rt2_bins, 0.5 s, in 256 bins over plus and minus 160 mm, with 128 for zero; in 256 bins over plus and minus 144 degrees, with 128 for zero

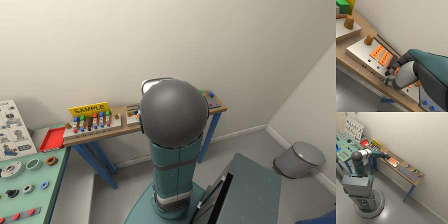R 394 -245 59, 0 0 -100, 78 -62 0, 9, tips 15 29 124, 16 63 125, 6 44 74. Base. Head -53 44. Camera -11 108 600, 43 -57 -69, -80 -60 0

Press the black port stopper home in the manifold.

0 127 128 121 128 128 128 228 128 128 128 128 129 129 128 128 128 128 128 128 128 128
